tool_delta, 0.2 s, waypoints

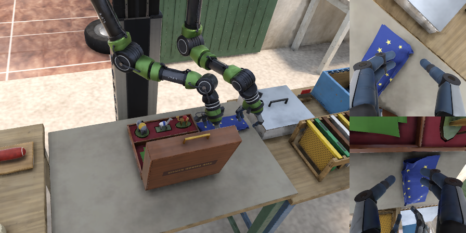R 242 928 860, 12 98 19, -42 -12 90, 51, tips 0 -35 145, 12 33 146, -12 33 147. L 416 928 918, 10 98 15, 78 2 -62, 51, tips 0 35 146, 12 -34 147, -12 -34 147. Base. Camera 985, 6 71 70, 100 -9 0

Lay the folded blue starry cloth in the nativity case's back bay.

R499499505499499500501t500500500 L498498504503500500501t500500500i500499500m500500500 B500500500
